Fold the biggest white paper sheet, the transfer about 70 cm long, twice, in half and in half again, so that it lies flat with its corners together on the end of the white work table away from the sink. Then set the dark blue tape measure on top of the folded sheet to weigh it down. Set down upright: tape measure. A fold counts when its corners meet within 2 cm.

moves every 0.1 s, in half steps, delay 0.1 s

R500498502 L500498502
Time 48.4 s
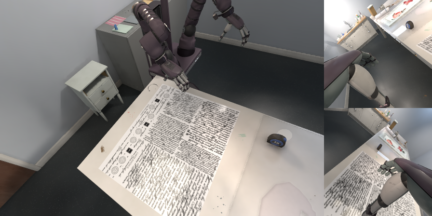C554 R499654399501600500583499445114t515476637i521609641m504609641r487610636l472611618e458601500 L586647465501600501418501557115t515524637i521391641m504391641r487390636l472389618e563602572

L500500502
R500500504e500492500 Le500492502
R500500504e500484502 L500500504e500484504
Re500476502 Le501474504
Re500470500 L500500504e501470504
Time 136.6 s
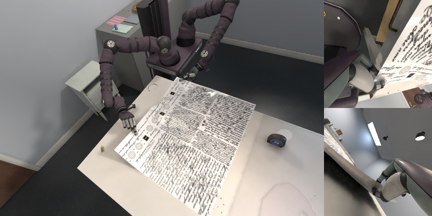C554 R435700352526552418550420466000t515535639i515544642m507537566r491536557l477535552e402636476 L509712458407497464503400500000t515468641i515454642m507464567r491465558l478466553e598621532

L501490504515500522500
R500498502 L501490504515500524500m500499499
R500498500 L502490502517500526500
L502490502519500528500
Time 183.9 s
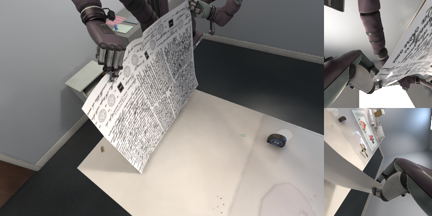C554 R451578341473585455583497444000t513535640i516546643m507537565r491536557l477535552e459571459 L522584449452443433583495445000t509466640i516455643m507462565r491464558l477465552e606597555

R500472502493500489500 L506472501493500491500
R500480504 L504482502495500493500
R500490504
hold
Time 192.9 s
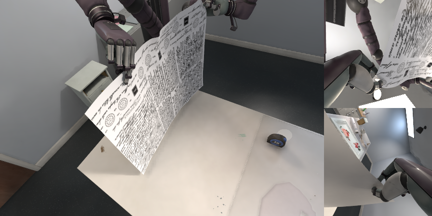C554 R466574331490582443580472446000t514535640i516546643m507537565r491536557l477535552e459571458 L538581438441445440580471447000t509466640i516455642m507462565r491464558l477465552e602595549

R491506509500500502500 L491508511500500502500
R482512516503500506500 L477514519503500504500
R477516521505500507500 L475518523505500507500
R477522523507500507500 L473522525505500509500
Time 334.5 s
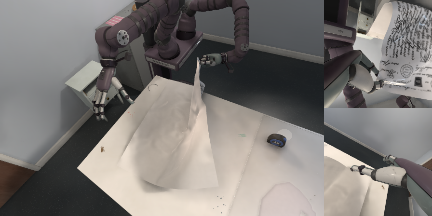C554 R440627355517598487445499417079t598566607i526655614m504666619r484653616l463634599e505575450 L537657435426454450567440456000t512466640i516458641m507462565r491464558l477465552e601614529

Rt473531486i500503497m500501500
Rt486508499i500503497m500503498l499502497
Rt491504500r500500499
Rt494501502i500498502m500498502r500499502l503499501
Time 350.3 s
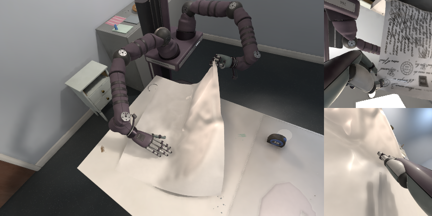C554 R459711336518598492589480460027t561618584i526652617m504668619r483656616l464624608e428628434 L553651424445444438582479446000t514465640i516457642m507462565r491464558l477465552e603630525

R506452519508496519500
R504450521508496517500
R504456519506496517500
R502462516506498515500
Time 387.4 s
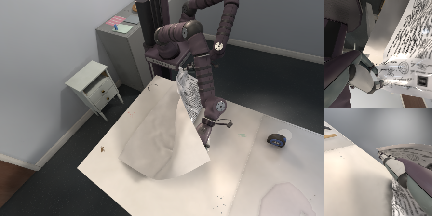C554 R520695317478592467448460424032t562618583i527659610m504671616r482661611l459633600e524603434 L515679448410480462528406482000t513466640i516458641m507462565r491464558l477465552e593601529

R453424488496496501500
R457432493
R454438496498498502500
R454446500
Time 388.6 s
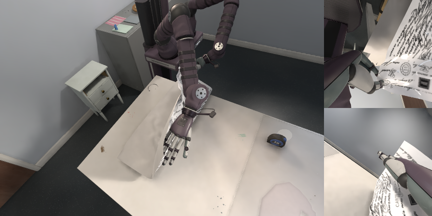C554 R499667315478591464452458423032t562618583i527659610m504671616r482661611l459633600e510586439 L515679449410480462528406482000t513466640i516458641m507462565r491464558l477465552e593601529

hold
hold
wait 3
R487496508 L500502504
R474496513 L497506506498500498500
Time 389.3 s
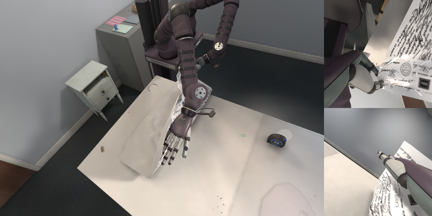C554 R498667315478591464452458423032t562618583i527659610m504671616r482661611l459633600e509586440 L515679448410480462528406482000t513466640i516458641m507462565r491464558l477465552e593601529

R462496517 L497510508
R457496521500498500500 L497510510499500496500
R453494524 L497512510
R452494526500498500500 L495512507497500496500
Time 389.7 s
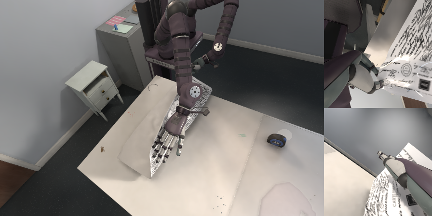C554 R492667317478591464452458423032t562618583i527659610m504671616r482661611l459633600e507583441 L515681449409481462527405483000t512466640i516458641m507462565r491464558l477465552e593601529

R450496528 L495514507
R448500532500498498500 L495514507496498498500
R445504536 L497516510499498496500
R445510538502500498500 L495516509499500496500
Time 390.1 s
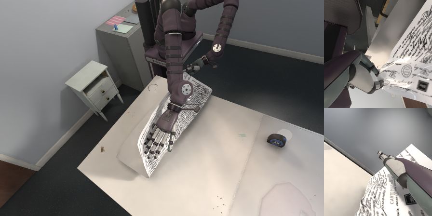C554 R483667322478591464453458423032t562618583i527659610m504671616r482661611l459633600e501579443 L514684450409482462525404485000t512466640i516458641m507462565r491464558l477465552e593602528

R447518540504500499500 L495516507499500496500
R451524540 L495516505497500496500
R453530541502500496500 L497516508
R457532541502500496500 L497516510497500496500
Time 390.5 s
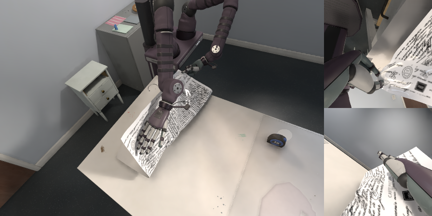C554 R474671328479591465453459422032t562618583i527659610m504671616r482661611l459633600e493576445 L513687451409484463523404486000t512466640i516458641m507462565r491464558l477465552e593603528

R459534539504500497500 L497516510
R463534536 L495514507497500496500
R468536534502500498500 L495514507
R470538533502500498500 L493514507
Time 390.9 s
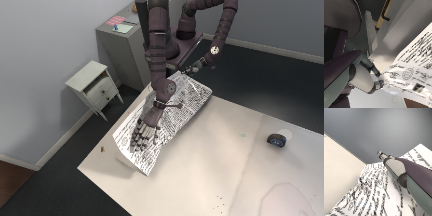C554 R467677335480592467452462421032t562618583i527659610m504671616r482661611l459633600e488575446 L512690452408485463521403488000t512466640i516458641m507462565r491464558l477465552e594604527

R474538531502500498500e473506493 L495512507498500498500
R476536529504500499500 L495512507499500496500
R481532524e469508490 L497510508
R485528520502500498500 L497508508498500498500
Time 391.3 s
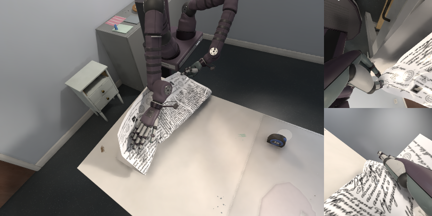C554 R463684340481593468452463421032t562618583i527659610m504671616r482661611l459633600e483576445 L512693453408486463519403489000t512466640i516458641m507462565r491464558l477465552e594606527

L499504506
R497506508
Rl500503495
Rl499504494
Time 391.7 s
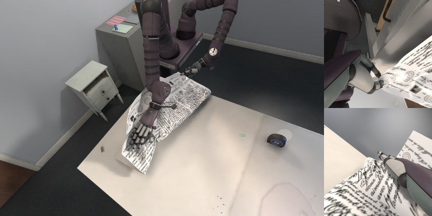C554 R461687341482593469452464420032t562618583i527659610m504671616r482661611l459633600e480576444 L511694454408486463519402489000t512466640i516458641m507462565r491464558l477465552e594606526

Rl499504493
R498498502l499504493
Rl500499500
hold
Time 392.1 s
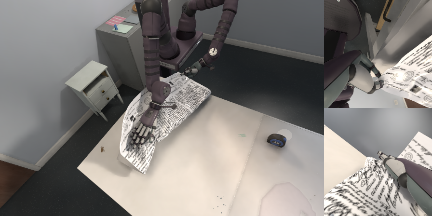C554 R461688341482593469452464420032t562618583i527659610m504671616r482661611l459635598e480576444 L511694454408486463519402489000t512466640i516458641m507462565r491464558l477465552e594606526

Rl500499501
Rl499505494
Rl499506492
Rl499504494
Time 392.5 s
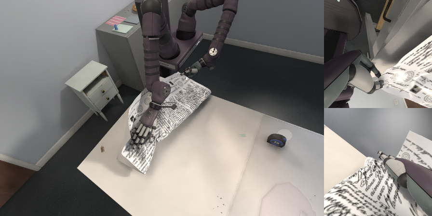C554 R461688341482593469452464420032t562618583i527659610m504671616r482661611l459634600e480576444 L511694454408486463519402489000t512466640i516458641m507462565r491464558l477465552e594606526

Rl500499500
hold
Rl500503496
Rl499505493
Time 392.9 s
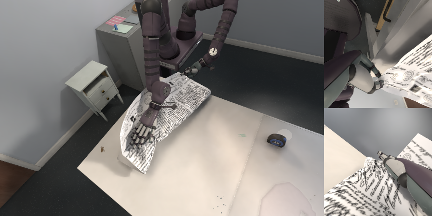C554 R461688341482593469452464420032t562618583i527659610m504671616r482661611l459631602e480576444 L511694454408486463519402489000t512466640i516458641m507462565r491464558l477465552e594606526

hold
Rl499503496
hold
hold
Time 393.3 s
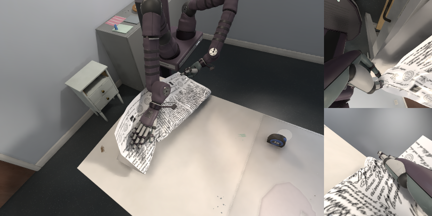C554 R461688341482593469452464420032t562618583i527659610m504671616r482661611l459634600e480576444 L511694454408486463519402489000t512466640i516458641m507462565r491464558l477465552e594606526

hold
hold
hold
hold
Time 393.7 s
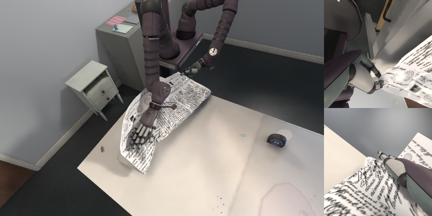C554 R461688341482593469452464420032t562618583i527659610m504671616r482661611l459633600e480576444 L511694454408486463519402489000t512466640i516458641m507462565r491464558l477465552e594606526

hold
hold
hold
hold
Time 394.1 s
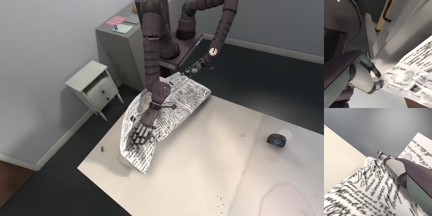C554 R461688341482593469452464420032t562618583i527659610m504671616r482661611l459633600e480576444 L511694454408486463519402489000t512466640i516458641m507462565r491464558l477465552e594606526

hold
hold
hold
R506504501e497506494 L500502502
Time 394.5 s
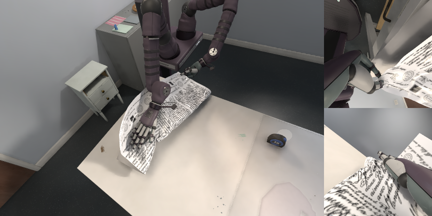C554 R461688341482593469452464420032t562618583i527659610m504671616r482661611l459633600e480576444 L511694454408486463519402489000t512466640i516458641m507462565r491464558l477465552e594606526

R510512497 L498504502
R517520494500500498500e498516482 L498508502498500498500
R517526492l499503495 L498510502
R519530490l499504494 L498512504
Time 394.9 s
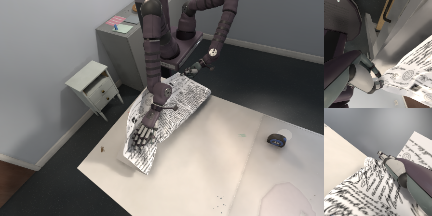C554 R464691340482593469451465420032t562618583i527659610m504671616r482661611l459633600e480579441 L511695453408487463518402490000t512466640i516458641m507462565r491464558l477465552e594607526

R519536490502500500500l499504494e508528471 L497512506
R522538489l500500498 L499512506
R522542489502500498500l500501497 L497512506498500498500
R521542491l500501496e506532468 L498514504
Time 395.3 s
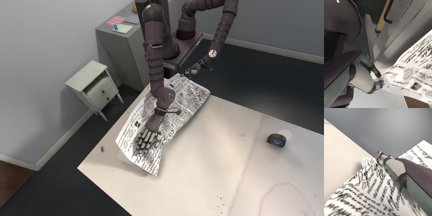C554 R467697338482594470451465420032t562618583i527659610m504671616r482661611l459633600e481582438 L511697454408487463518402490000t512466640i516458641m507462565r491464558l477465552e594608525

R521542491l499505493 L496514503
R519540492l500501498e495534471 L498512504500500498500
R521540493500500498500l500501500 L498510504
R519538494 L498510504498500498500
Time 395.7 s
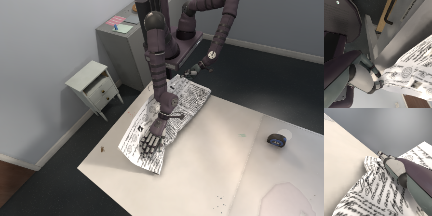C554 R471705336483594471451466420032t562618583i527659610m504671616r482661611l459637595e482588433 L511700454408488464517402490000t512466640i516458641m507462565r491464558l477465552e595610524

R519536496 L498510504
R516532498 L500510504
R514528498502500500500l500499501 L500508504
R508520499
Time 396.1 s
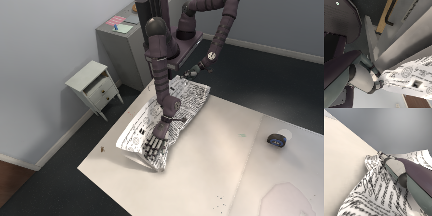C554 R474711335483594471450466420032t561618583i527659610m504671616r482661611l459637595e483592429 L510702454408488464516402491000t512466640i516458641m507462565r491464558l477465552e595611524

Rl500498501
hold
R501502504
Rt500501500
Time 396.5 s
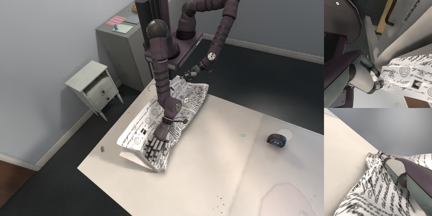C554 R474713334483594472450467420032t561618583i527659610m504671616r482661611l458635596e484594428 L510703454408488464516402491000t512466640i516458641m507462565r491464558l477465552e595612524

hold
hold
Rl500501500
hold
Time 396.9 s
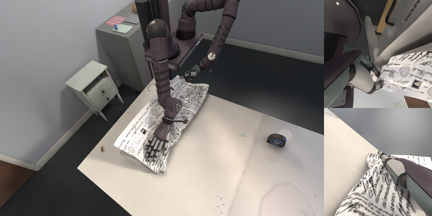C554 R475713335483595472451467419031t561619582i527659610m504671616r482661611l459636596e484594428 L510702454408488464516402491000t512466640i516458641m507462565r491464558l477465552e595612524

hold
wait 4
Rt500499501
R500494502
R503486504t501499501
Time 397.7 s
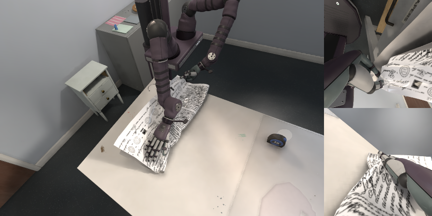C554 R475713335483595472451467419031t561619583i527659610m504671616r482661611l459637596e484594428 L510702454408488464516402491000t512466640i516458641m507462565r491464558l477465552e595612524

R507476507l500499501
R509470509t501500500l500499500
R511466511
R511462511l500501499
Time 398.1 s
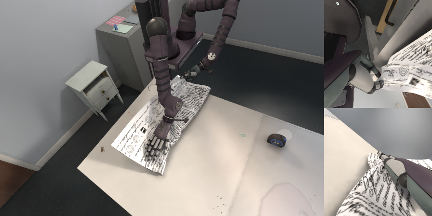C554 R476710335483595472451468419032t562618583i527659610m504671616r482661611l459636597e484592429 L510702454408488464516402491000t512466640i516458641m507462565r491464558l477465552e595612524

R514462514
R514464516
R514468516
R512474514
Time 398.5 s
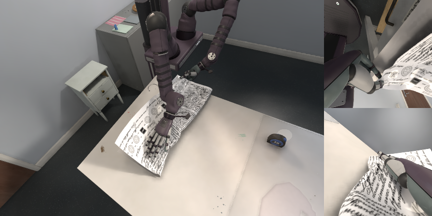C554 R478704337483595472451467419032t561618583i527659610m504671616r482661611l459637596e484588433 L510702454408488464516402491000t512466640i516458641m507462565r491464558l477465552e595612524

R511480509
hold
hold
hold
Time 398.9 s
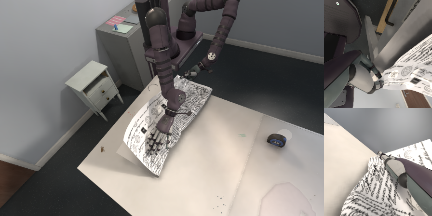C554 R480701339483595472451467419032t561618583i527659610m504671616r482661611l459637596e484585435 L510702454408488464516402491000t512466640i516458641m507462565r491464558l477465552e595612524

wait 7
R512498518
R526498533
R542500552
R549500560
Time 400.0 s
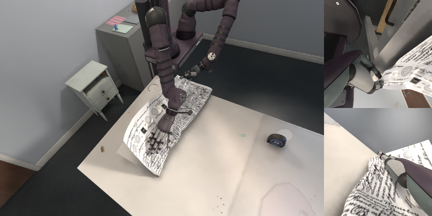C554 R483701342483595472451467419032t561618583i527659610m504671616r482661611l459637596e485584436 L510702454408488464516402491000t512466640i516458641m507462565r491464558l477465552e595612524

R556502569
R559502574
R563502578
R563502578
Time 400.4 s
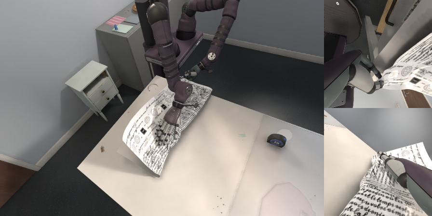C554 R493701354483594472451467419032t561618583i527659610m504671616r482661611l459637596e487581439 L510702454408488464516402491000t512466640i516458641m507462565r491464558l477465552e595612524

R563506576
R561514574
R556520571
R552524567
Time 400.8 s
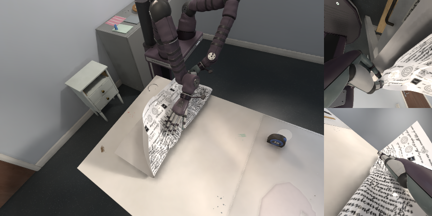C554 R503703365483594472450467420032t561618583i527659610m504671616r482661611l459637596e490580441 L510702454408488464516402491000t512466640i516458641m507462565r491464558l477465552e595612524

R543522558
R539520547
R525512529
hold
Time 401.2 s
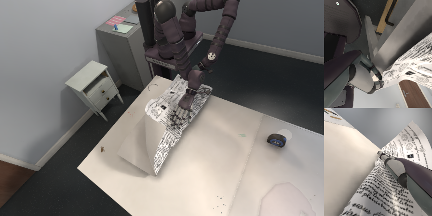C554 R512707376483594472451467419032t561618583i527659610m504671616r482661611l459637596e496581440 L510702454408488464516402491000t512466640i516458641m507462565r491464558l477465552e595612524

hold
R500498504
hold
hold
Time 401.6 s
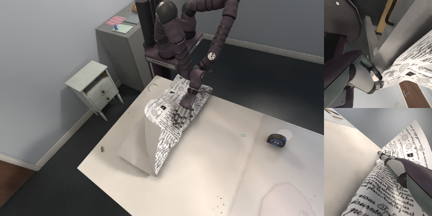C554 R513708377483595472451467419032t561618583i527659610m504671616r482661611l459637596e496581440 L510702454408488464516402491000t512466640i516458641m507462565r491464558l477465552e595612524

hold
hold
hold
hold
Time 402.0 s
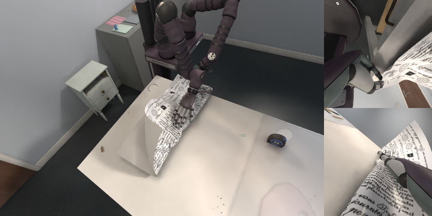C554 R513708377483595472451468419032t561618583i527659610m504671616r482661611l459637596e496581440 L510702454408488464516402491000t512466640i516458641m507462565r491464558l477465552e595612524

hold
hold
hold
hold
